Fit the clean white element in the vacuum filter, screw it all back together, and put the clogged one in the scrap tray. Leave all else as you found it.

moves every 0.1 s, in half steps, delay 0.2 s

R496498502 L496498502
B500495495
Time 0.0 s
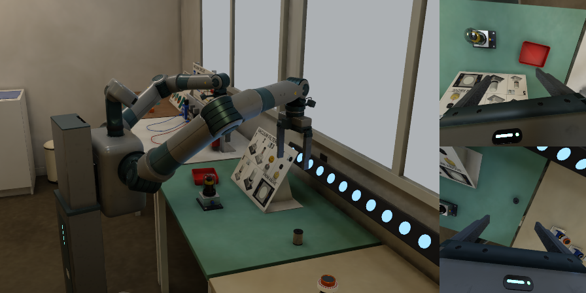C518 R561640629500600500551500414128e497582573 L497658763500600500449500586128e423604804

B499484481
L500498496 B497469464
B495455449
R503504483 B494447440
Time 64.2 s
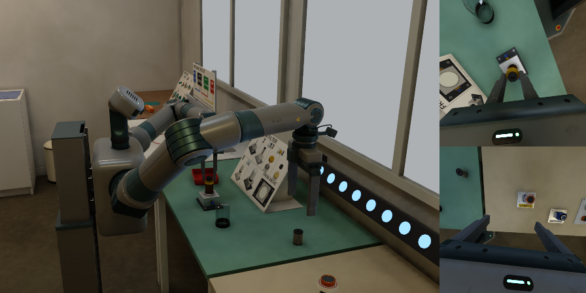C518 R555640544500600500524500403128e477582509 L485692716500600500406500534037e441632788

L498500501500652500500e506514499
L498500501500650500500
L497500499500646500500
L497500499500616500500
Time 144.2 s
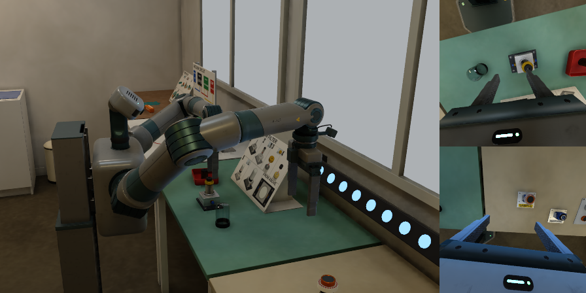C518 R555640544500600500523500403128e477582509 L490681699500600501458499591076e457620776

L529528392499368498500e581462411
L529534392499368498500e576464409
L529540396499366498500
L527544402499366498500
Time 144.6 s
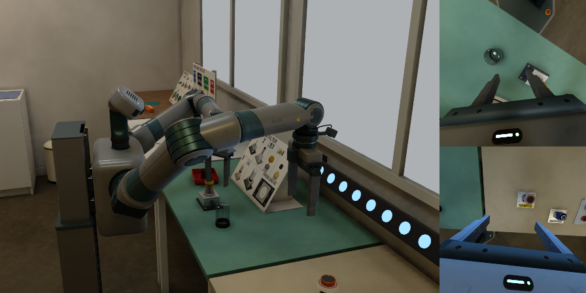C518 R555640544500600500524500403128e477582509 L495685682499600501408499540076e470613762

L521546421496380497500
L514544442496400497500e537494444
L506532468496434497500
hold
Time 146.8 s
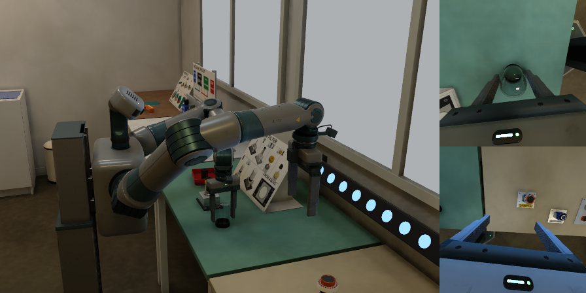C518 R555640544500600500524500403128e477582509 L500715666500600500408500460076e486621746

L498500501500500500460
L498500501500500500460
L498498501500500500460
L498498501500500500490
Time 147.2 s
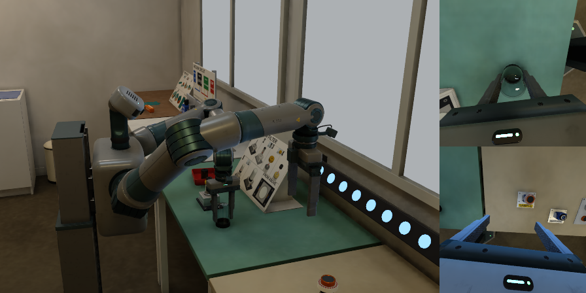C518 R555640544500600500524500403128e477582509 L500715666500600500408500460057e486622746

L497496504500498500490
L495480512500482500490
L491460522500460500500
L485436546500432500500
L479420566500410500500
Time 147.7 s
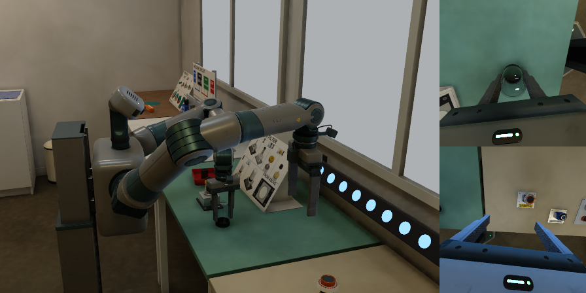C518 R555640544500600500524500403128e477582509 L500713667500600500412500453057e485620747

L473410585500396500500e415434571
L469408596500390500500e401432576
L467408601500388500500e390436576
L466410604501388502500
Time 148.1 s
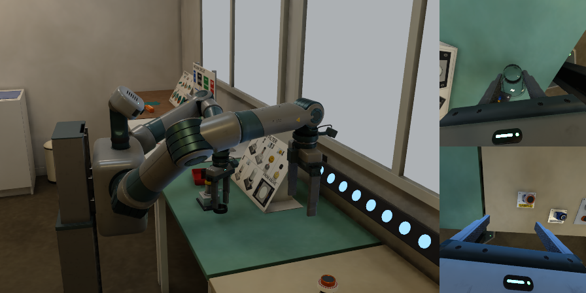C518 R555640544500600500524500403128e477582509 L496698681500600499455499411057e473610758

L465414606501386502500
L465418611501386502500
L465424613503386501500e376472566
L465432613503388501500e378482560
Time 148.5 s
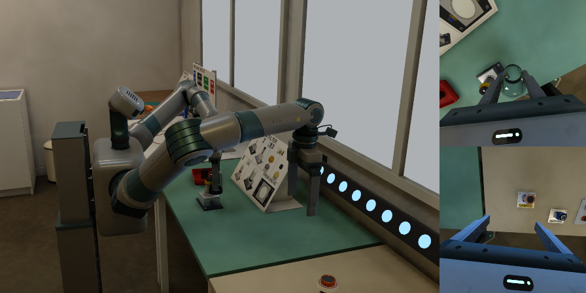C518 R555640544500600500523500403128e477582509 L491686695501600499508499400057e453603771

L466452604501388502500e392492551
L470478588501388502500e413500541
L481520561501388502500e450506525
L488558535503386501500e486510512
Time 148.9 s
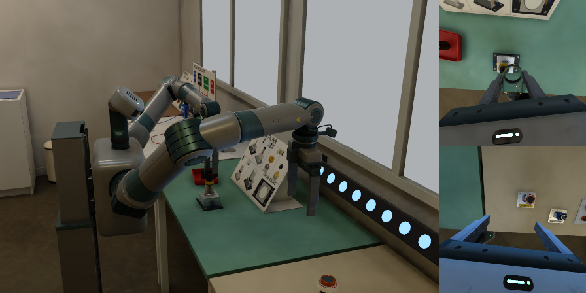C518 R555640544500600500523500403128e477582509 L486678712501600499564499424057e435601780

L494590514503386501500e513514503
L497602504502390499500e527518500
L498592501500404500500e528518497
L497572499499422498500
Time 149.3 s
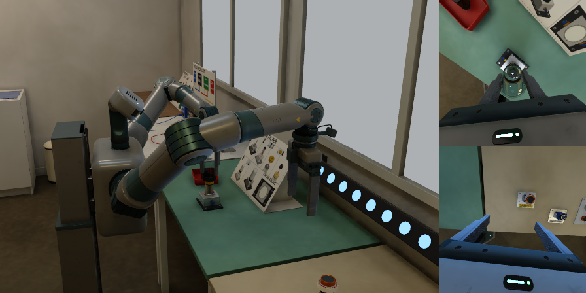C518 R555640544500600500523500403128e477582509 L485689716500600501597500476057e434603781

L496544500499448498500
hold
L497506499500488500500
hold
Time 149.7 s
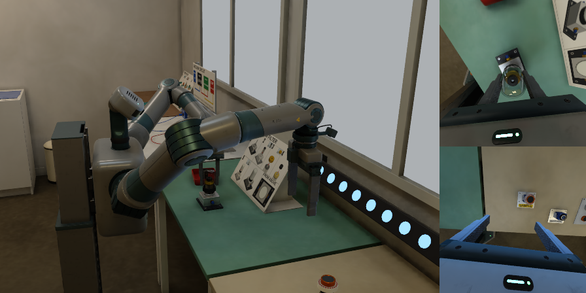C518 R555640544500600500524500403128e477582509 L485699716500600500599500510057e436605781

hold
hold
L498504501
L498510501
L498516501
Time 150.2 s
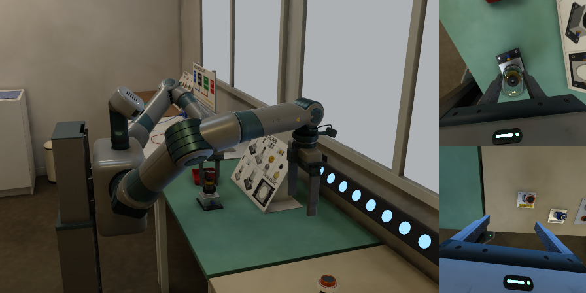C518 R555640544500600500524500403128e477582509 L485699716500600500599500512057e437605781

L498516501
L498512501
hold
hold
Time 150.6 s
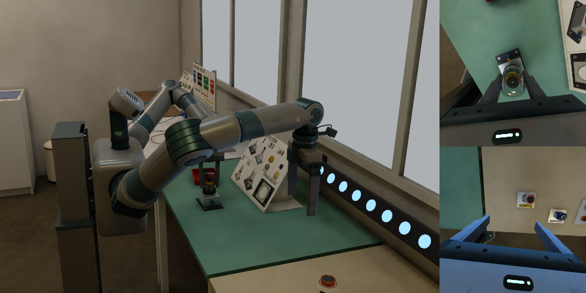C518 R555640544500600500523500403128e477582509 L485701716500600500599500512057e438606781

hold
L498504501500546500500
L498504501500590500500e507536514
L498504501500626500500
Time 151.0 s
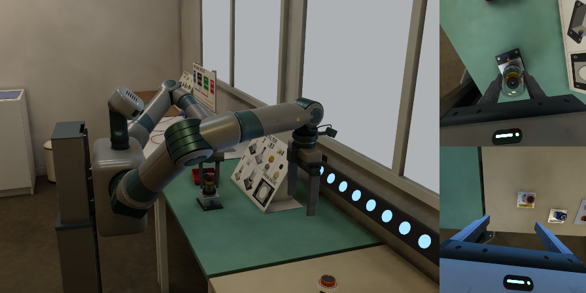C518 R555640544500600500524500403128e477582509 L485701716500600500599500511057e438607781

L498504501500640500500
L498504501500646500500
L498504501500648500500e504528509
L498504501500648500500
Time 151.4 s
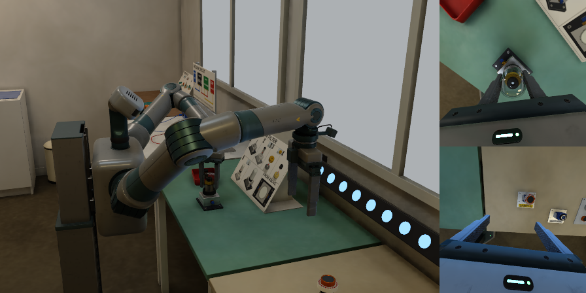C518 R555640544500600500524500403128e477582509 L485701716500600500586500449057e438613784

L498504501500648500500
L498504501500648500500e504520504
L496504502500650500500
L496504502500650500500
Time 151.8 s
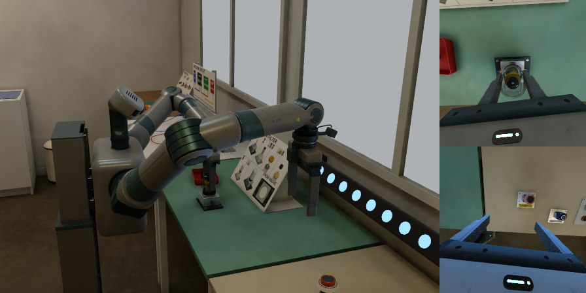C518 R555640544500600500523500403128e477582509 L485702716500600500523500403057e439616785

L496504502500648500500e505518502
L496504502500648500500
L496504502500648500500
L497504504500648500500e505518502
